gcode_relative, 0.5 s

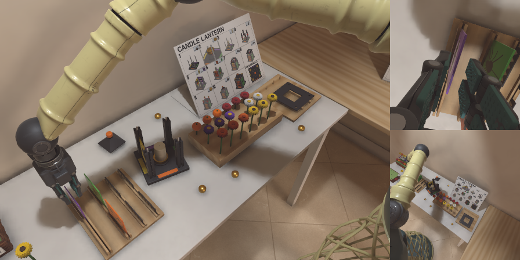R 898 -240 139, -1 0 -100, -75 -66 0, 23. Base. Camera 552 228 878, -1 -69 -73, -100 2 0

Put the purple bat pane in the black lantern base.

G91 G1 X-0.7 Y0.2 Z-26.6 A0.0 B0.0 C0.0 S22.0
